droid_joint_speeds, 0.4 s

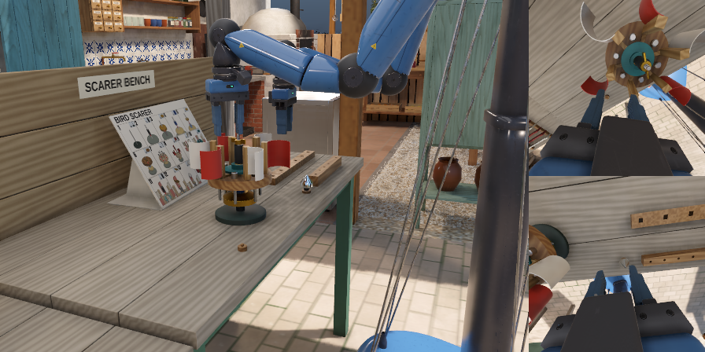R joints -9 9 102 0 -111 18, 478 -150 204, 0 0 -100, -14 -99 0, 44. L joints -7 24 89 0 -113 -50, 567 154 254, 0 -1 -100, -84 -54 0, 44. Torso joints 838. Base. Camera 241 1270 464, 20 -94 -27, -98 -20 -2

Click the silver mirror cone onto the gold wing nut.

[0.00, 0.00, 0.00, 0.00, 0.00, 0.00, 0.54, 0.32, 0.00, -0.02, 0.00, 0.02, -0.31, 0.53, 0.000, 0.000, 0.000, 0.000]
